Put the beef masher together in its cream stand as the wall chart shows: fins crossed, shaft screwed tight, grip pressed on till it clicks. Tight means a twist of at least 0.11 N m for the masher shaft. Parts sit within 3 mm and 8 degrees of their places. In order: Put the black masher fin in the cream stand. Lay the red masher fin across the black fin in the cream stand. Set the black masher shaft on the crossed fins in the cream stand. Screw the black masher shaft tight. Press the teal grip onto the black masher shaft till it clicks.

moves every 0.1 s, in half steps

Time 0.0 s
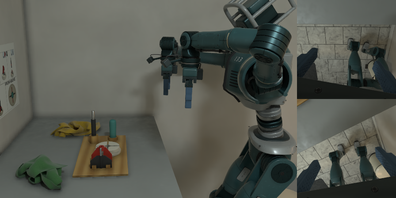C515 R521579589500600500512500599110e547545657 L536570508500600500513500599110e578513446

hold
B502502504
B507506516
B514512532
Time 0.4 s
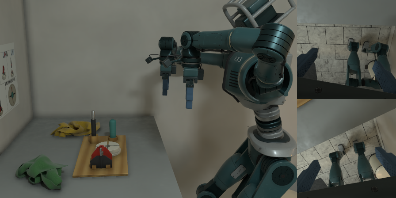C515 R519579585500600500509500600110e544545655 L536570504500600500509500600110e579513444

B520518546
B525524558
B528527565
B529528569
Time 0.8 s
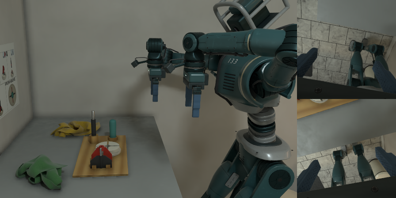C515 R505579556500600500491500600110e519545632 L536570480500600500491500600110e589513430

B529527569
B527526565
B524523557
B519518544
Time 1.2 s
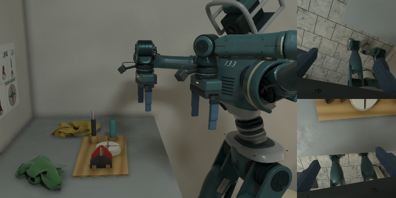C515 R496580527500600500474500597110e495545600 L540570457500600500474500597110e603513416

B513512530
B506505515
hold
hold
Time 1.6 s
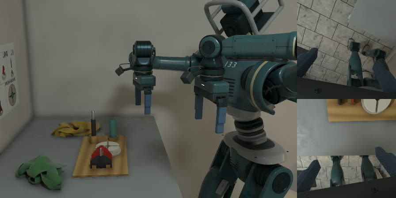C515 R495579518500600500469500595110e490545590 L543570451500600500469500595110e608513412

hold
hold
hold
hold
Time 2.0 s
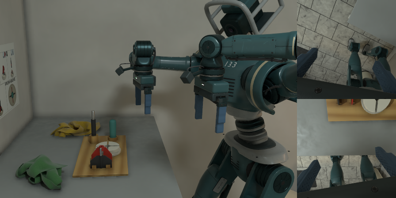C515 R495579518500600500469500595110e490545590 L543570451500600500469500595110e607513412

R488508497500502500460e501490503
R472520491500504500460e501488503
R455532488500508500460e500498500
R441542484500510500460
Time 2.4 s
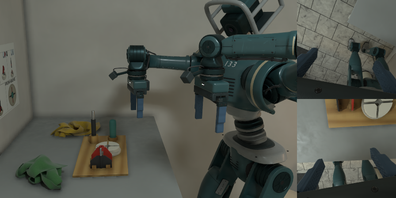C515 R490583517500600500472500596091e490543590 L543570451500600500469500595110e607512412

R431552480500510500460
R425556478500512500460
R424556477499512502460
R423556479499512502468
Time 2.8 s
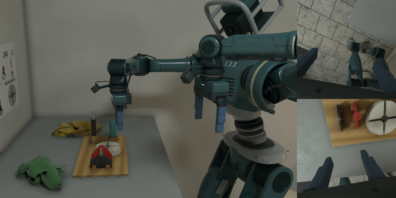C515 R472597511500600500482500598050e490548585 L543570451500600500469500595110e607512412

R424552480499512502500
R432548483499510502500
R447542485499508502500
R465538491499506502500
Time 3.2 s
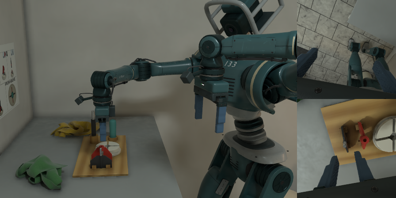C515 R459607508500600500489500599032e491552576 L543570451500600500469500595110e607512412

R482534495
R492526497
R498516499
R500504500
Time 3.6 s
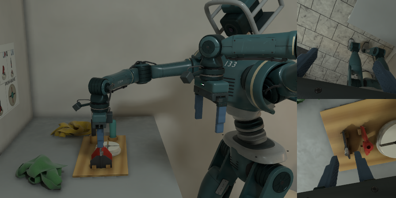C515 R457611507500600500489500599032e492555574 L543570451500600500469500595110e607512412

hold
hold
R498514499
R498528499
R500544500503500499500
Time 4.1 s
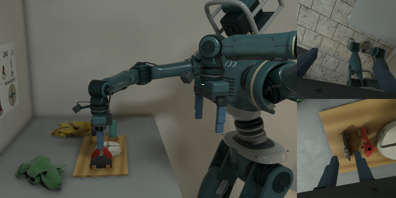C515 R457614507500600500489500599032e492557574 L543570451500600500469500595110e607513412

R500552500
R500550500500500500500
R500538500
R500526500
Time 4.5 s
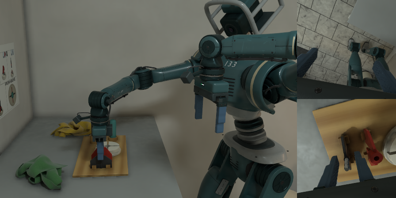C515 R457623507500600501489499599032e493561573 L543570451500600500469500595110e607513412

R500516500
R500510500
hold
hold
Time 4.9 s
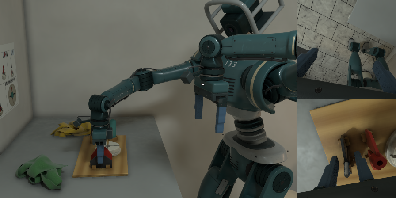C515 R457627507500600501489499599032e493562572 L543570451500600500469500595110e607513412

R500498500500500500475
hold
hold
hold
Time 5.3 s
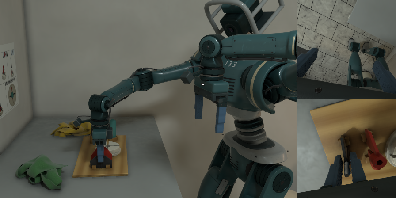C515 R457627507500600501489499599012e493562572 L543570451500600500469500595110e607513412

hold
hold
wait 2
R500482500
R500462500
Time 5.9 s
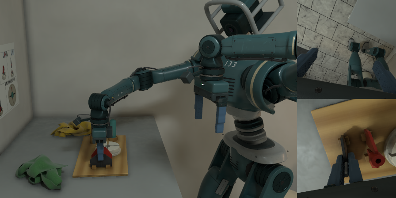C515 R457624507500600500489499599009e493562573 L543570451500600500469500595110e607513412

R501434503500504500500
R500418507500510500500
R500428522500528500500
R503452538500546500500
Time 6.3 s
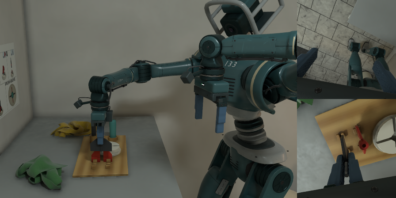C515 R457609511499600501505500600009e491554576 L543570451500600500469500595110e607513412

R502476550500560500500
R503494553500566500500
R504500554501570498500
R503500556499570497500
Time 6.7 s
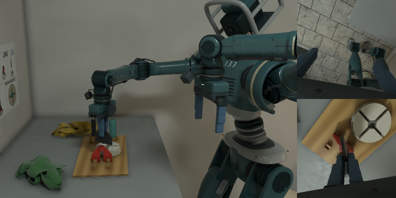C515 R457607522500600501552500585009e490554589 L543570451500600500469500595110e607513412

R502502554498570499500
R503502556500570500500
R504500554500570500500
R503500553500568500500
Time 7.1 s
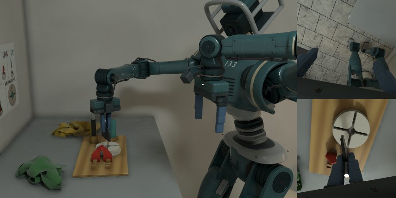C515 R458607533500600500585500553009e491555601 L543570451500600500469500595110e607513412

R502502547501560498500
R502508540501552498500
R501518527500536500500
R500528517500522500500
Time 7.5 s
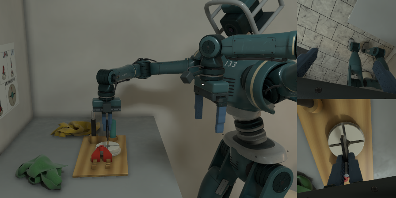C515 R458610542500600500599500516009e492556609 L543570451500600500469500595110e607513412

R500532510500512500500
R498534506500506500500
R499532502
R500526500500502500500
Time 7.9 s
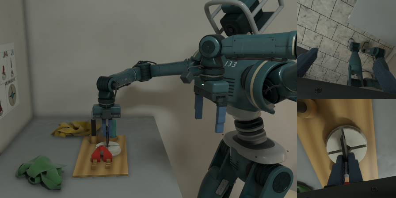C515 R458617543500600500599500511009e493559610 L543570451500600500469500595110e607513412

R500516500
hold
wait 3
R500502500
R500510500
